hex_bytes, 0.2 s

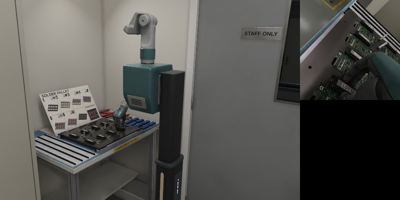R -189 627 1630, -2 100 0, -56 -1 -83, 16, tips 15 31 124, 24 62 125, 6 62 126, -10 43 55, -22 42 51. Base. Camera 669, 1 26 97, 100 -2 0

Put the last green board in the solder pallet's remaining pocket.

8007FC7FB800800800C9680276E81E80485A81080186781C800800800800800800800800800
